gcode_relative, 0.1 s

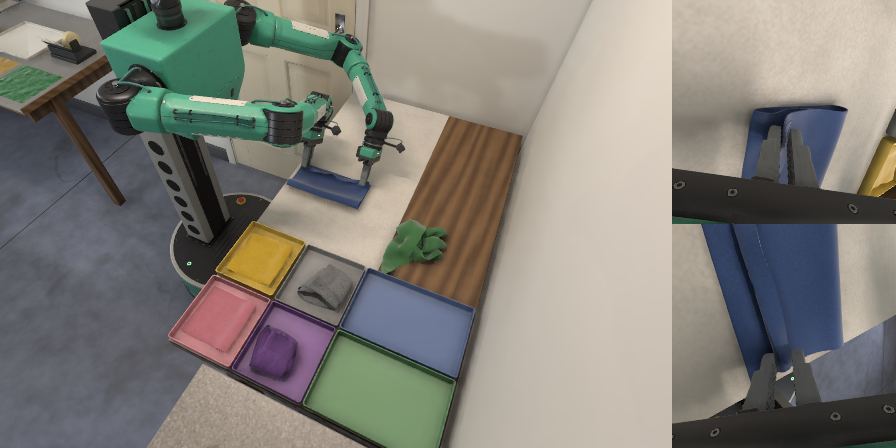R 382 102 34, 0 -55 -84, 0 -84 55, 17. L 602 105 33, 1 -54 -84, 0 -84 54, 8. Base. Camera 922 -792 1013, -26 56 -79, 90 43 0

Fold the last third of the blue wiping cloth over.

T1 G91 G1 X0.4 Y-2.2 Z1.8 A-0.1 B0.2 C0.5 S30.0
T2 G91 G1 X-0.1 Y-1.9 Z1.6 A0.0 B0.0 C0.0 S30.2
